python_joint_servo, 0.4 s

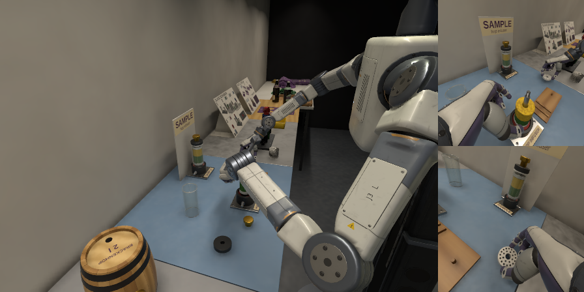R joints 48 64 -86 87 94 -17 -1, 517 -314 36, -8 30 -95, 96 27 0, 28, tips 15 16 125, 15 74 125, 7 44 64, -10 41 57, -21 41 52. L joints 21 31 -41 107 54 -54 29, 469 16 140, -24 -55 -80, -92 40 0, 42, tips 15 -8 124, 15 -86 125, 6 -44 74, -10 -40 66, -21 -39 60. Torso joints 873. Base. Camera 283 722 608, 32 -85 -42, -94 -34 -4
right.servo_j([0.840, 1.109, -1.504, 1.510, 1.640, -0.290, -0.010])
right.gripper.move(0.028)
right.move_thumb(0.015, 0.016, 0.125)
right.move_index(0.015, 0.074, 0.125)
right.move_middle(0.007, 0.044, 0.064)
right.move_ring(-0.010, 0.041, 0.057)
right.move_little(-0.021, 0.041, 0.052)
left.servo_j([0.365, 0.540, -0.712, 1.872, 0.949, -0.935, 0.514])
left.gripper.move(0.042)
left.move_thumb(0.015, -0.008, 0.124)
left.move_index(0.015, -0.086, 0.125)
left.move_middle(0.006, -0.044, 0.074)
left.move_ring(-0.010, -0.040, 0.066)
left.move_little(-0.021, -0.039, 0.060)
torso.move(0.873)
base.move(0.000, 0.000, 0.000)

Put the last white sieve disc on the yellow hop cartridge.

right.servo_j([0.918, 1.174, -1.503, 1.651, 1.480, -0.366, 0.187])
right.gripper.move(0.013)
right.move_thumb(0.016, 0.028, 0.123)
right.move_index(0.016, 0.064, 0.123)
right.move_middle(0.007, 0.045, 0.063)
right.move_ring(-0.010, 0.042, 0.056)
right.move_little(-0.021, 0.042, 0.051)
left.servo_j([0.428, 0.576, -0.695, 1.858, 0.963, -0.989, 0.500])
left.gripper.move(0.045)
left.move_thumb(0.015, -0.006, 0.124)
left.move_index(0.015, -0.087, 0.125)
left.move_little(-0.021, -0.039, 0.059)
base.move(0.000, 0.000, 0.001)
